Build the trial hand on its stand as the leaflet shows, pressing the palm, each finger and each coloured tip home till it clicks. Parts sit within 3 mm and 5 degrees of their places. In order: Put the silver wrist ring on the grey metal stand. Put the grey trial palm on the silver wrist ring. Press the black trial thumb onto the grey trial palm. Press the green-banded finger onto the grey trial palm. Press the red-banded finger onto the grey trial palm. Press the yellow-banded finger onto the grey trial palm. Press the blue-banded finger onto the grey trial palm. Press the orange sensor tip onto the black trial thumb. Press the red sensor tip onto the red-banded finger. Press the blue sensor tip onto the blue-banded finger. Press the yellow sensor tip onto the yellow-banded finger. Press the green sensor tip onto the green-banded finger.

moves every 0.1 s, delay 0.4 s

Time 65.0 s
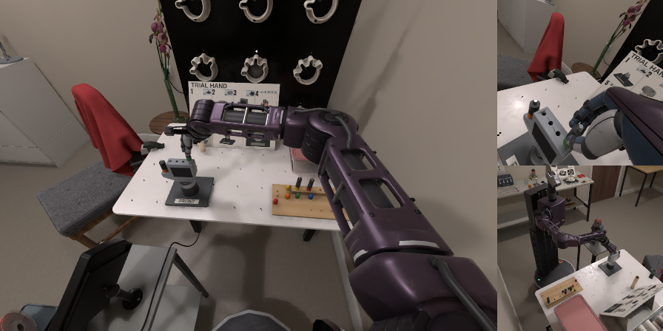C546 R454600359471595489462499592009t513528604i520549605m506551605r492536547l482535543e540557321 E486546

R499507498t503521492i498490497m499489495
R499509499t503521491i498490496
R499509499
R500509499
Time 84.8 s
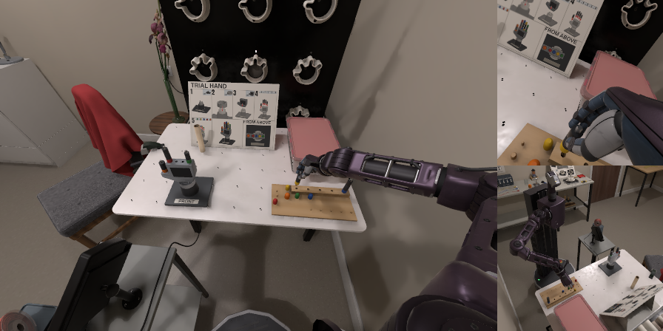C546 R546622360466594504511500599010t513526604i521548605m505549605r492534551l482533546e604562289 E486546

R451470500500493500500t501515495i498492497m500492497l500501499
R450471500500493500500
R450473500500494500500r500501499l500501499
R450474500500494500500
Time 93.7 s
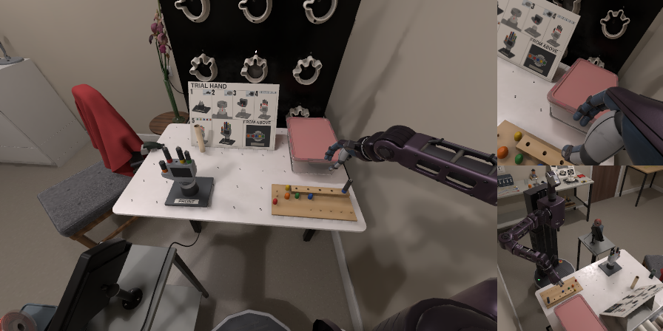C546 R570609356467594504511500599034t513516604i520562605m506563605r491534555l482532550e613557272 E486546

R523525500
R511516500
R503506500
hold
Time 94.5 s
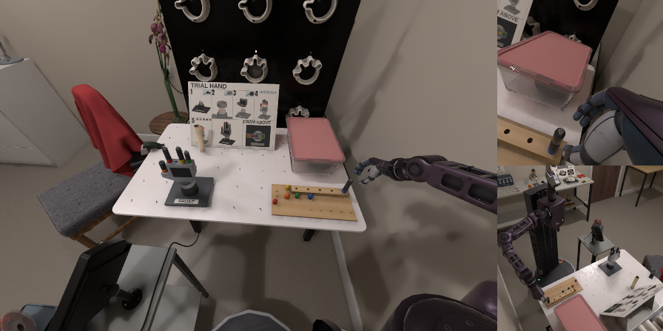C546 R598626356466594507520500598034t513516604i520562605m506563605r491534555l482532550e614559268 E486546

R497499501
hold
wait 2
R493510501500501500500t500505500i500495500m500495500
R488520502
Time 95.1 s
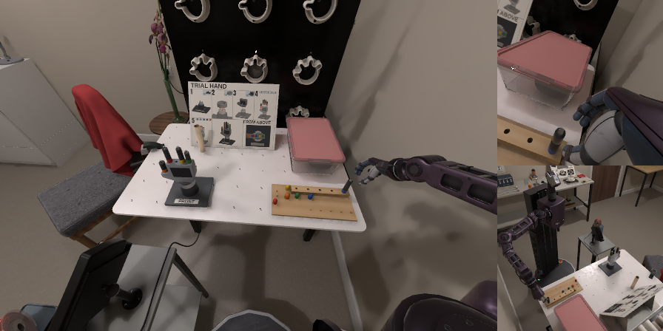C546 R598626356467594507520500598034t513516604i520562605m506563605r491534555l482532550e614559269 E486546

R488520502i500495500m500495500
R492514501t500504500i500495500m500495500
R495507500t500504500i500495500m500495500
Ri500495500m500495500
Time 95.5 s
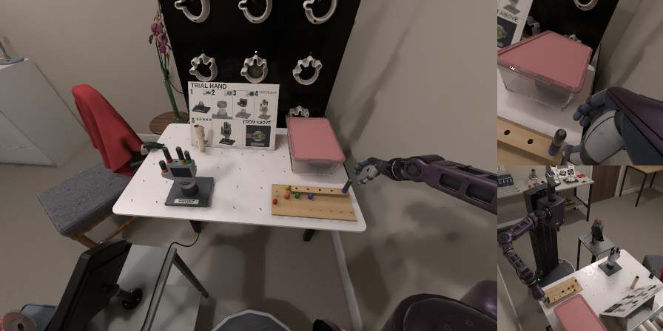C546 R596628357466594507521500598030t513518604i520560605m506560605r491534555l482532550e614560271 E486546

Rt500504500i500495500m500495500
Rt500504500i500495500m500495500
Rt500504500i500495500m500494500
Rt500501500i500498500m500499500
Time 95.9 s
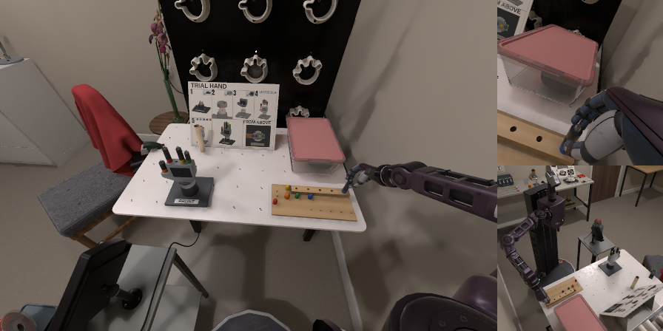C546 R594634357466594507521500598020t513522604i520555605m506555605r491534555l482532550e613561273 E486546

Rt500505498i499498499m500498498
Rt501511497i499497498m499496497r500500498l501501498
Rt501514496i499495498m499494497
Rt501512497r500500497
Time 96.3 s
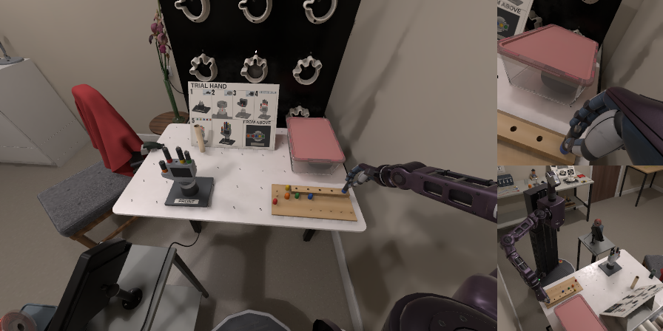C546 R594634357467594507521500598013t513524605i520550606m506550606r491534555l482532550e613561273 E486546

Ri499494498l501500498
R499492499t501513496i499493498m500493497r500500498
R499478499t501514495r500500498l500500498
R494464500i499492497m500492497r500500498l500500498
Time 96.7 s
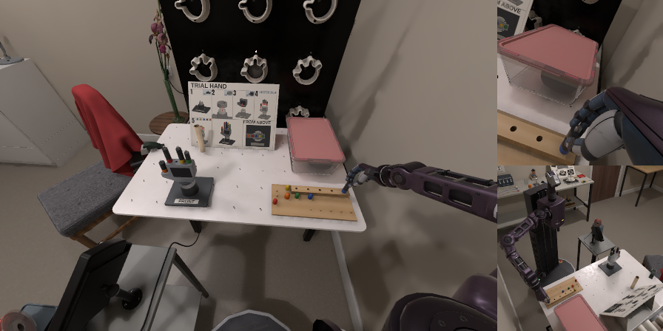C546 R594634357467594507521500598011t513526604i520550605m505550605r491534554l482533548e613561273 E486546

R486455500r500500498
R476453500500499500500r500501498l500500498
R466457501500498500500i498493498r500501498
R460461502500498500500
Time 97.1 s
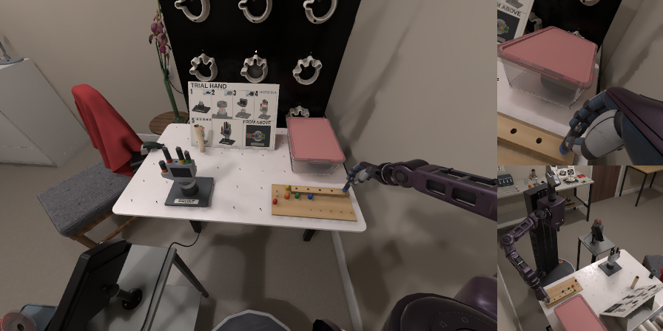C546 R594630357467594507521500598010t513526604i520549605m505550605r491534551l483533546e613560271 E486546

R456463502500497500500
R455466501500497500500r500501499l500501499
R455468501500497500500
R454469502
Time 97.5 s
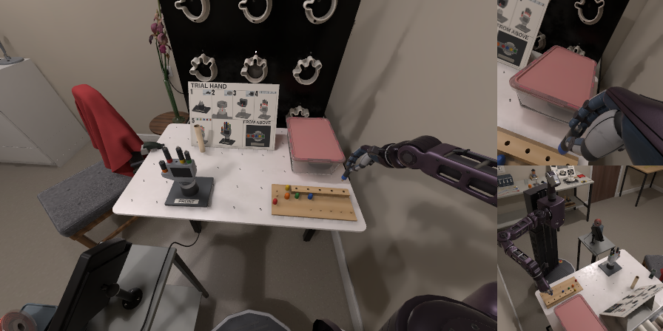C546 R583610357467594507520500598010t513526604i520549605m505550605r492534549l482533544e614557269 E486546

R453470502500497500500
R452471501
R451472501500497500500
R450473502500497500500
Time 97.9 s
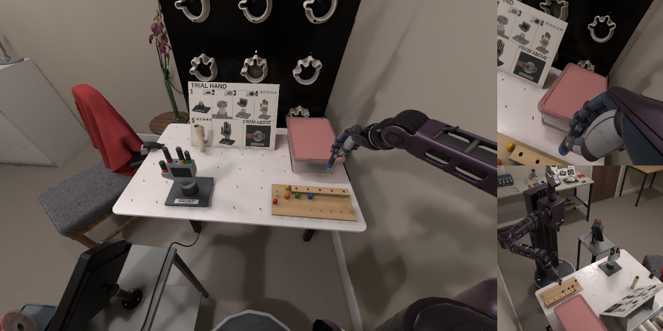C546 R565596358467594506516500599010t513526604i520549605m505550605r492535548l482534543e612556276 E486546

R450473502500497501500
R450474501500497501500e475484530
R449475501500497500500e473478529
R449476501500498500500e470473527
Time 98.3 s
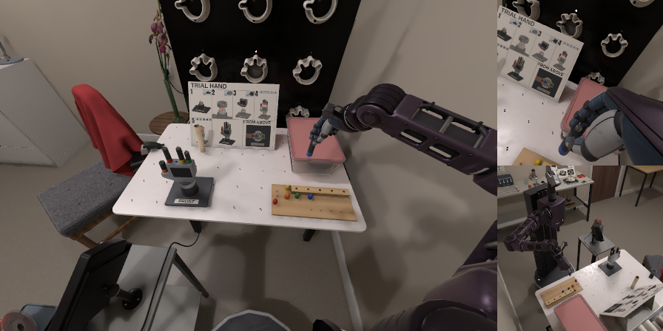C546 R548585358467594505513500599010t513526604i520549605m505550605r492535548l482534543e607556285 E486546

R449477501500498500500e467468524
R448478501500497500500e465463520
R448479501500497500500e462461516
R448480501500498500500e460466514
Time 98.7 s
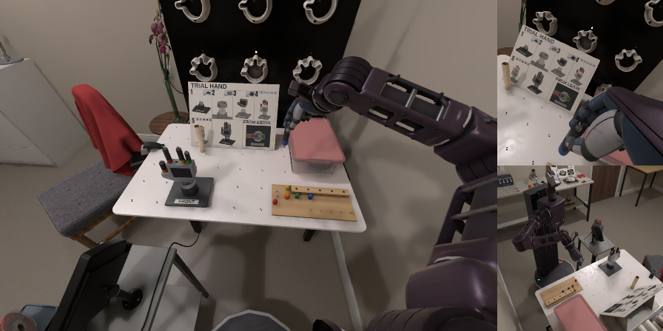C546 R525573359466594503509500600010t513526604i520549605m505550605r492535548l482534543e593547301 E486546

R448481500501498500500e458475514
R446483500501497500500e456477511
R446485501500497501500e454479508
R446487501500498501500e452484507
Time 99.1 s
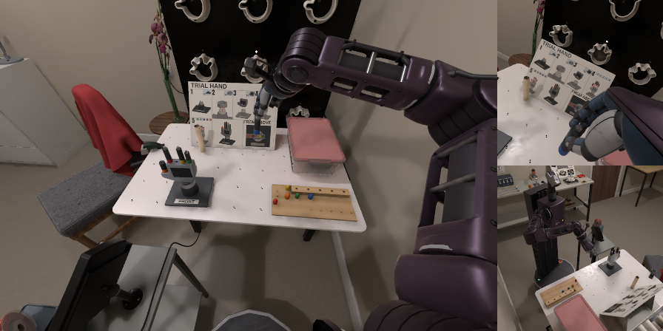C546 R506566359466594501505500600010t513526604i520549605m505550605r492535548l482534543e581535307 E486546

R446490501501498500500
R445495500501497500500
R445500500
R446508501501498501500
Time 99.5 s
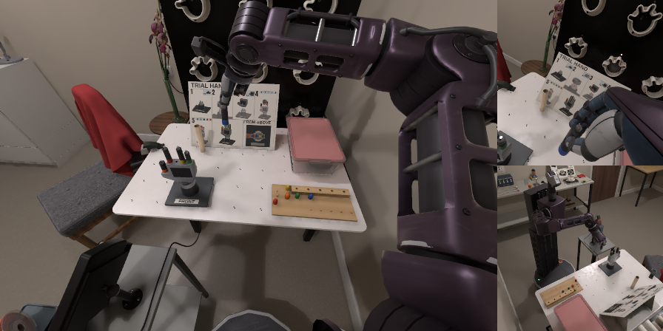C546 R481558360466594500502501600010t513526604i520549605m505550605r492535548l482534543e557523312 E486546

R449518501501498500500e452510501
R458530500501498500500e462517502
R470542500501498500500e474525505
R484550500
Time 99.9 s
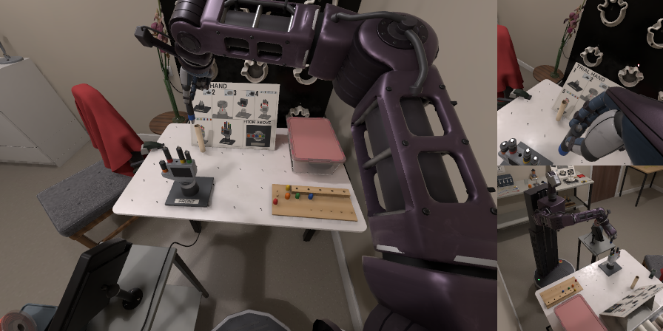C546 R459557360466594499498501600010t513526604i520549605m505550605r492535548l482534543e536524314 E486546

R494553500
R498550498500500501500
R500543498
R500529498
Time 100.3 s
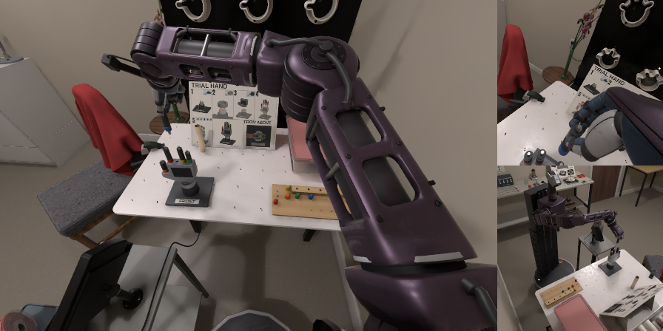C546 R444571360467594498495500600010t513526604i520549605m505550605r492535548l482534543e524533315 E486546

R500513498
hold
R500499499
hold
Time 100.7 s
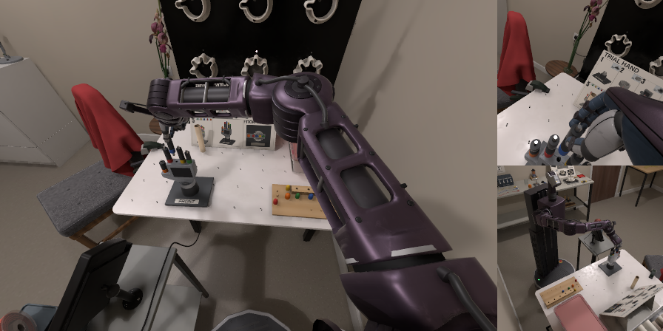C546 R442590360466594498495500600010t513526604i520549605m505550605r492535548l482534543e524543317 E486546

hold
hold
R500500499e500496499
R501500498
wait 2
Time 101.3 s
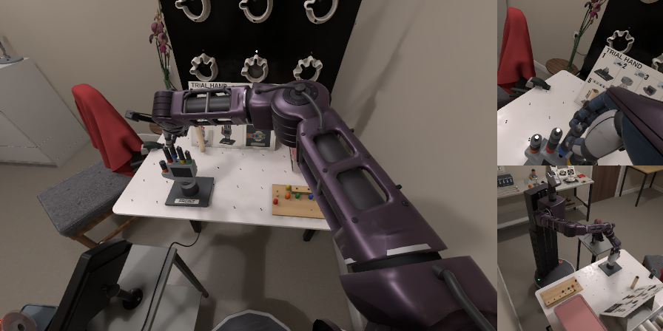C546 R442592360466594498495500600010t513526604i520549605m505550605r492535548l482534543e524543318 E486546

hold
R499499498501500499500
R499500497502500498500
R499502497
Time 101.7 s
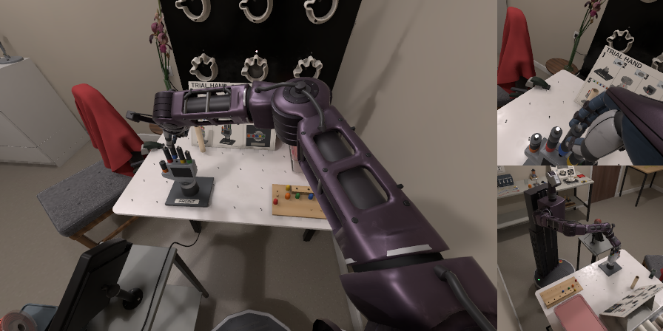C546 R443592360466594498495500600010t513526604i520549605m505550605r492535548l482534543e524542317 E486546

R499504498t500514496i498492497r500501499l500501500
R499505499
R499505499
R500503499
hold
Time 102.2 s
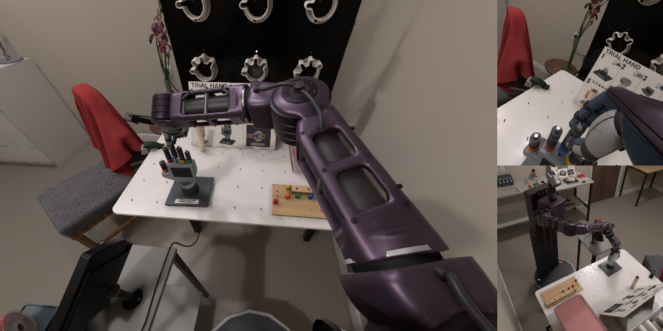C546 R443593360467594500495498600010t513526604i520549605m505550605r492535548l482534543e523542317 E486546

R500500499
hold
hold
R499503498t502521492i498489495m499490495
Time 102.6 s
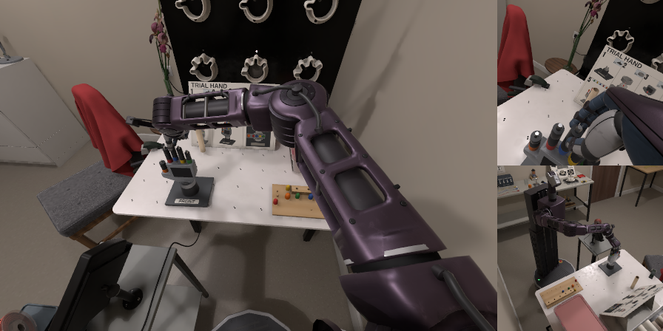C546 R443595360467595500495498600010t512526604i520549605m505549605r492536547l481535543e523543317 E486546

R499507498t502522492i498488495m499489495
R499509499t502523491i498488495m499488494
R500508499
R500508499
R500510499
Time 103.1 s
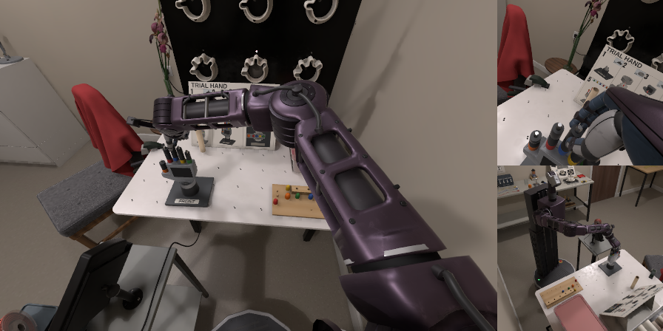C546 R443596360467595500495499600010t512526604i519548605m505549605r492536547l481535543e523544318 E486546

hold
hold
R500505499
R500501499
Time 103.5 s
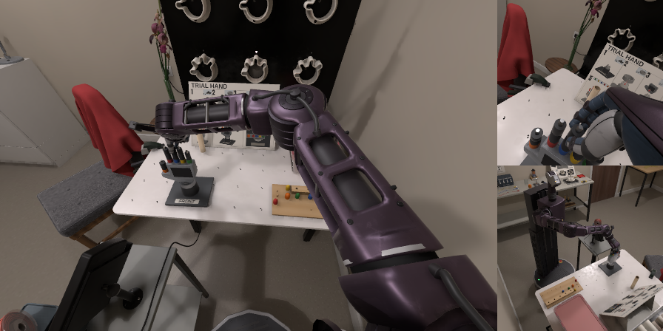C546 R442598360467594501495498600009t513527604i520548605m505549605r492536547l481535543e523545318 E486546

R500498500
R500496500
R500496499
hold
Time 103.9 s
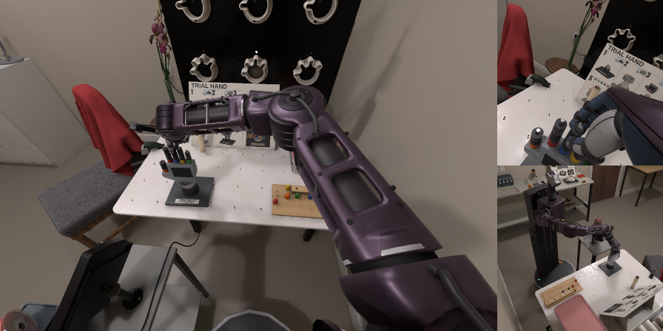C546 R442598360467594500495498600009t513527604i520548605m505549605r492536547l481535543e523545318 E486546

hold
Rt501512497i499494498m500494498
R501498499t501500500i500499500m500499500
R501499499t500498500i500502500m500502500
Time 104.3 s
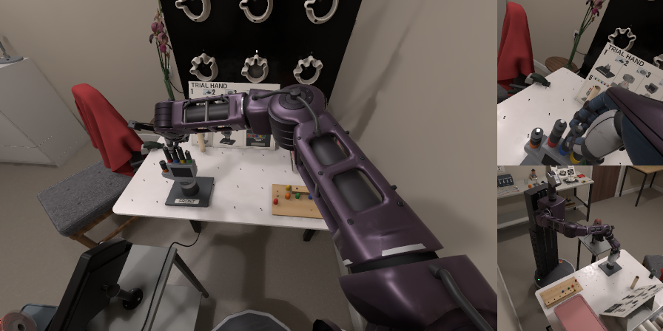C546 R443597359468595500495499600009t512527604i520548605m504549605r492536547l481535543e523545318 E486546

R501498499t500496500i500504500m500504500
R502486499t500495499i500507499m500507499r500500501l500500501
R506474498500499499500i500508500r500500503l501498504
R523475496501494496500t500499500i500505500m501504500r500499503l500499503e524481501
R542486495501489492500i500502500r500498505l501498504e542482502
R553497495501486490500r500499503l500499503e549489502
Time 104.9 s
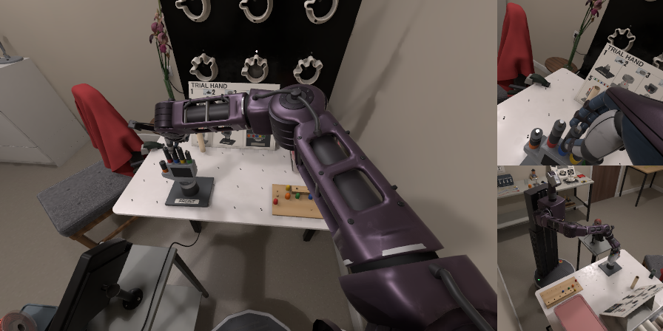C546 R443596360467595500495498600016t512523605i520552605m504552606r492536547l481535543e524544318 E486546

R552503495500485490500t500501500r500500503l501499503e548494500
R534504496500490494500r500500502e531497499
R512502497
R500501498500499499500r500500501l500500501
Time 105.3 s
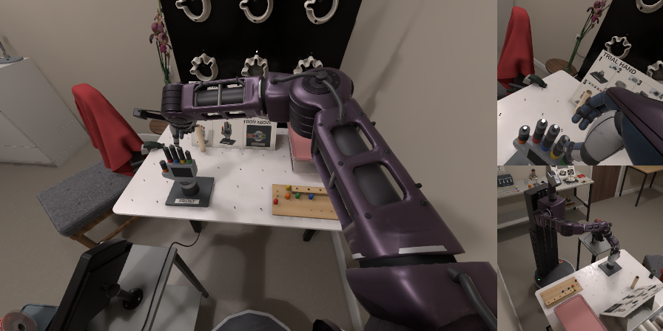C546 R455588359474597499485497599024t512521604i520557605m505557605r492535551l482533547e538537319 E486546

Rr500500501
hold
Ri500501501
Rt500493502i500509503m500505501r500500503l500500501
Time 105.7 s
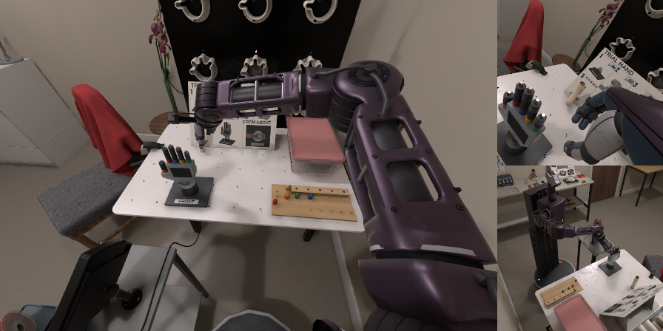C546 R466589358481598497474498596023t512521604i520557605m505557605r492535554l482533549e546536318 E486546

Rt500481502i499521502m499516502r499500522l501498512
Rt500473500i498524500m499525501r497521543l499508532
Rt500475497i498522496m498527499r498545544l495535539
Rr499554526l493553525
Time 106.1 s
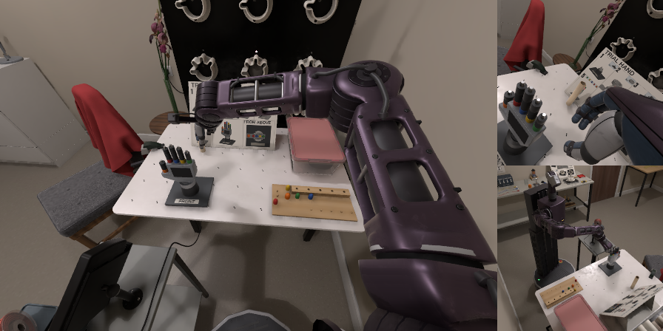C546 R467589358482598497473498596023t512521604i520558605m505557605r492535555l482533550e546536318 E486546

Ri499507498r500534507
Rr500516498l499525496
Rr500507498l500510495
hold
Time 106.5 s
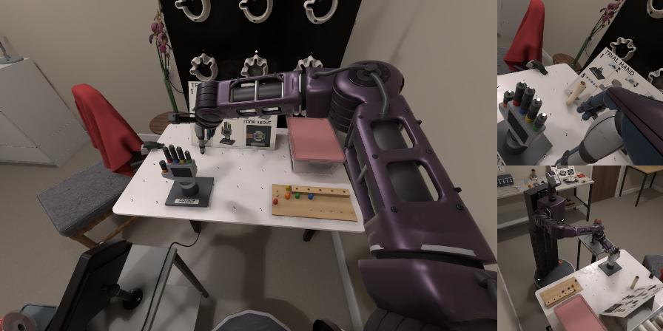C546 R467590358482598496473498596077t512494605i518585606m504584607r489562602l479549588e546536318 E486546

hold
R510505497500499499500t500516501i500488501m500489499r500488500l500490504
R523511496500496497500l500489504
R535517494501492495500t500514501i500487501m500489500r500488500l500488503
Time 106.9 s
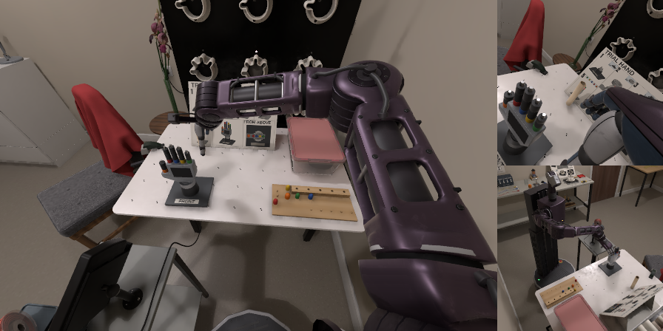C546 R467590358482598496473498596080t512490603i518590604m503589606r490587602l476585588e546536318 E486546

R541522493502489493500t500511500i500489500m500488500r500488500l500495500
R542525493503488492500t500506500i500488500m500488500r500488500l499499499e536507493
R542526493503487492500t500506500i500490500m500489500r500493500l499502499e535507491
R541526493503487492500t500504500i500496500m500495500r500495500l499503498e534509490
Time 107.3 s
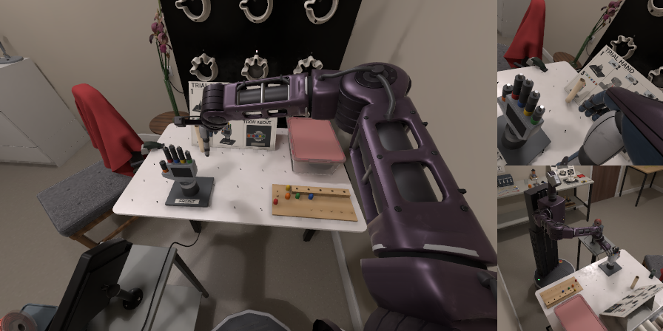C546 R473593357485599496470499595063t512503605i518578605m503580605r490578602l477573592e554538318 E486546

R542528493504487492500t500504500i500498500m500497500l499503498e533511489
R542528493504487492500i500497500m500499500l499499498
R542529493504486492500t501510499i500493499m500497500
R541529493505486493500t501504500i500497500m500499500l500498498
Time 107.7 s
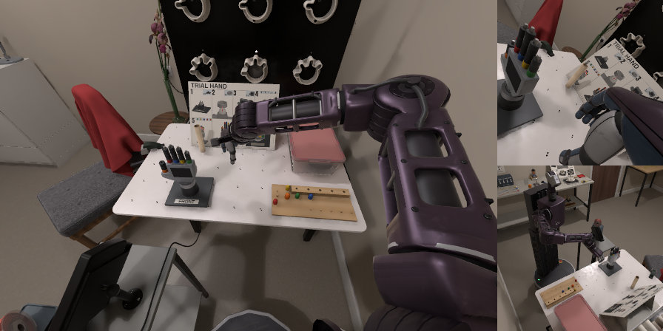C546 R491603355496600499453499588042t512511605i517565606m503567605r490567602l477568593e569542315 E486546

R540529493506487493500t500499500i500502500
R540530493506487493500e528518482
R540531494506487493500e528519480
R539532494506487494500
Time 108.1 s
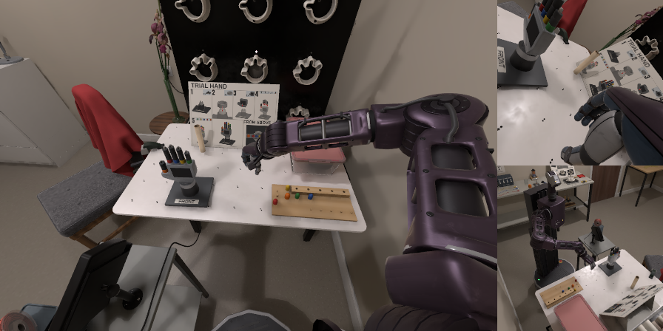C546 R507614354505600504439500579036t512515604i517562605m503565605r490565602l477566593e578546311 E486546

R536533494506487495500e521519480
R529531496505490496500e516518484
R520526498503494497500
R510515499
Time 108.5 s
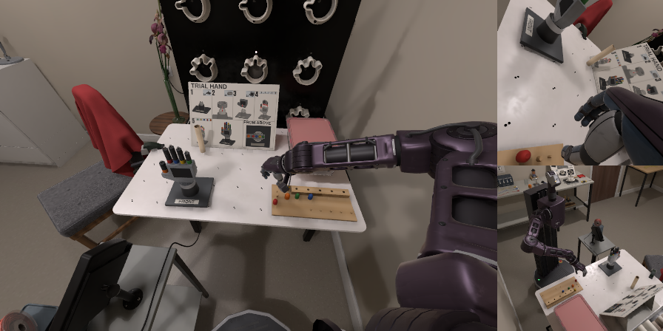C546 R525627352513598515424500565036t513515604i517564605m503564605r490565602l477566592e590554303 E486546

hold
hold
hold
hold
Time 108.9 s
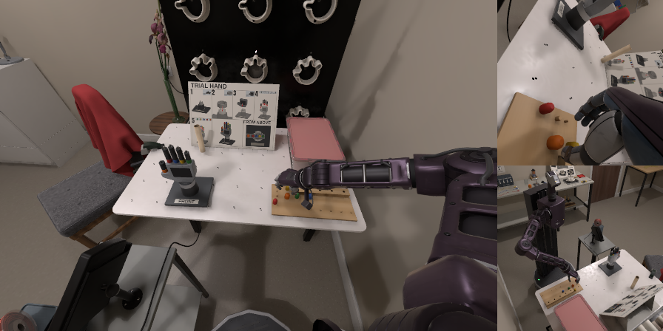C546 R538640351516596524415500553037t512514604i517564605m503564605r490565602l477566592e597561297 E486546

hold
R499500500
hold
R499499500
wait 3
R499510501501500500500t500505500i500494500m500495500r500495500l500494500
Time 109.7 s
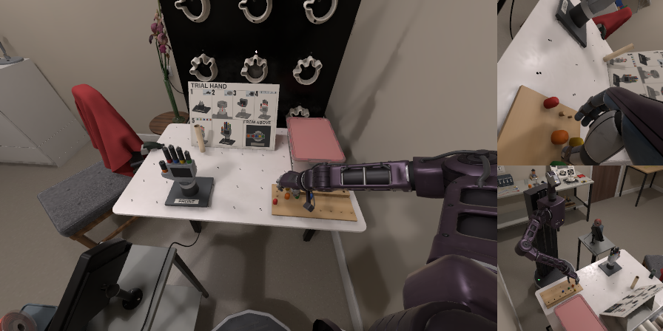C546 R538641351516596524415500553037t512514604i517564605m503564605r490565602l477566592e597561297 E486546

R500520502
R501521502t500505500i500494500m500495500r500495500
R500513501t500504500i500494500m500495500r500495500l500495500
R499506500t500504500i500494500m500495500r500495500l500495500
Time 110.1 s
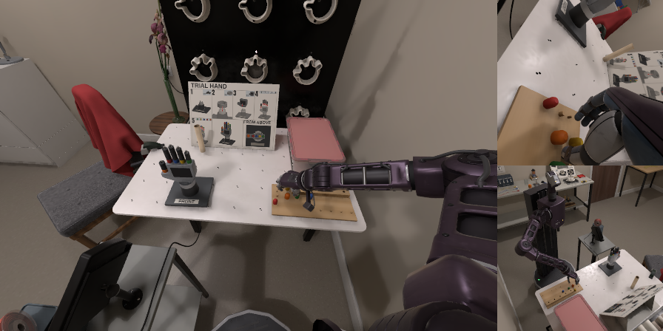C546 R538642351516596524415500553036t512515604i517563606m504563605r490564602l477565592e596562298 E486546

Rt500504500i500494500m500495500r500495500l500495500
Rt500504500i500494500m500495500r500495500l500495500
Rt500504500i500494500m500495500r500495500l500495500
Rt500505500i500494500m500495500r500495500l500495500
